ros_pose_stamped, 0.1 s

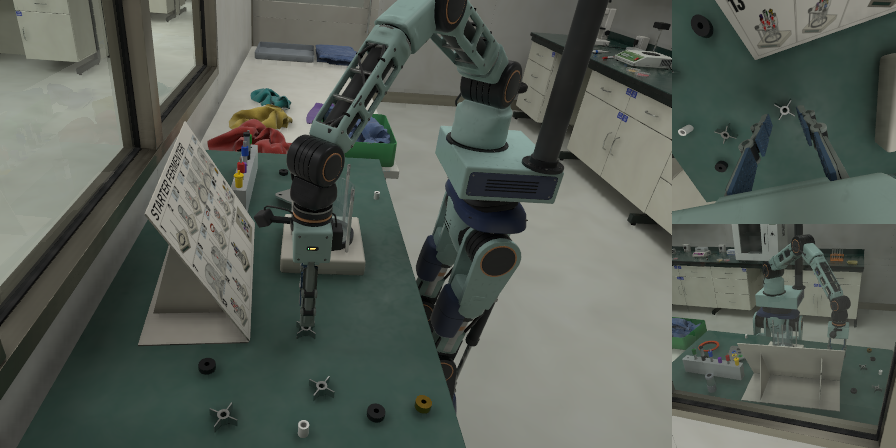R 429 440 67, 0 0 -100, 5 -100 0, 46. Base. Camera 443 1136 642, -7 -86 -50, -100 3 8
pose: {position: {x: 0.4294, y: 0.4398, z: 0.0675}, orientation: {x: -1.000, y: -0.027, z: 0.000, w: 0.001}}
gripper: {position: 0.0459}
base: {forward: 0.0000, left: 0.0000, turn_left: 0.000}

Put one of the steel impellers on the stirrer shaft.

pose: {position: {x: 0.4294, y: 0.4397, z: 0.0665}, orientation: {x: -1.000, y: -0.027, z: -0.001, w: 0.002}}
